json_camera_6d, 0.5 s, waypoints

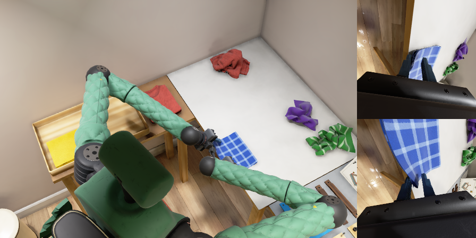R 260 234 1770, 62 16 77, 63 -68 -37, 26. L 186 117 1855, 63 20 75, 66 -64 -39, 26. Base. Camera 1620, -4 -57 -82
{"right": {"position": [0.260, 0.234, 1.770], "rotation": [-0.466, -0.714, 0.523, 0.630, -0.682, -0.370], "gripper": 0.026}, "left": {"position": [0.186, 0.117, 1.855], "rotation": [-0.401, -0.742, 0.538, 0.663, -0.640, -0.389], "gripper": 0.026}, "base": [0.000, 0.000, 0.000]}

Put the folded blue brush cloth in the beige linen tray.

{"right": {"position": [0.256, 0.238, 1.772], "rotation": [-0.466, -0.713, 0.524, 0.630, -0.683, -0.369], "gripper": 0.008}, "left": {"position": [0.182, 0.121, 1.857], "rotation": [-0.401, -0.743, 0.535, 0.668, -0.637, -0.384], "gripper": 0.008}, "base": [0.000, 0.000, 0.000]}
